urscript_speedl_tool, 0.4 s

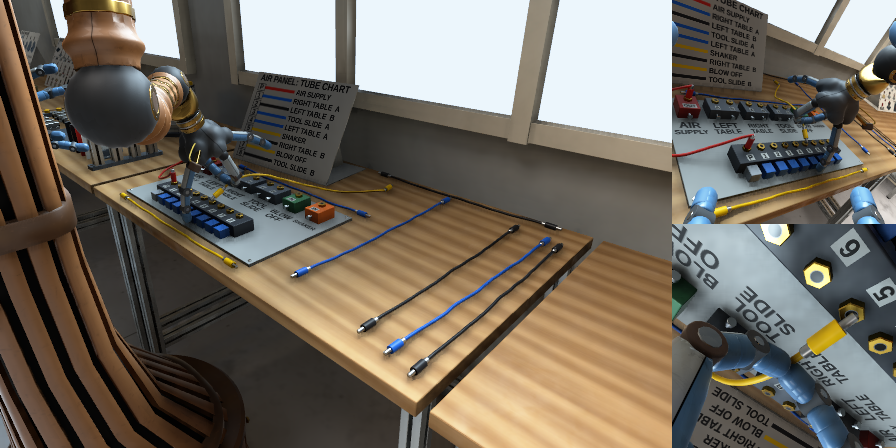R -264 429 1105, 31 90 31, -71 0 70, 0, tips 0 -7 164, 138 0 162, -1 8 164, -139 0 161. L -664 261 1172, 98 -2 19, 5 -95 -32, 195, tips 0 110 179, 110 0 179, 0 -109 179, -109 0 179. Camera 505, 0 44 90, 100 0 0

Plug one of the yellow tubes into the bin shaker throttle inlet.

speedl(in_tool([0.003, -0.001, 0.009, 0.00, 0.00, 0.00]), a=5) # right
rq_move(255) # right
set_thumb([0.000, 0.000, 0.000]) # right
set_index([0.000, 0.000, 0.000]) # right
set_middle([0.000, 0.000, 0.000]) # right
set_ring([0.000, 0.000, 0.000]) # right
speedl(in_tool([0.000, 0.000, 0.000, 0.00, 0.00, 0.00]), a=5) # left
rq_move(0) # left
set_thumb([0.000, 0.000, 0.000]) # left
set_index([0.000, 0.000, 0.000]) # left
set_middle([0.000, 0.000, 0.000]) # left
set_ring([0.000, 0.000, 0.000]) # left
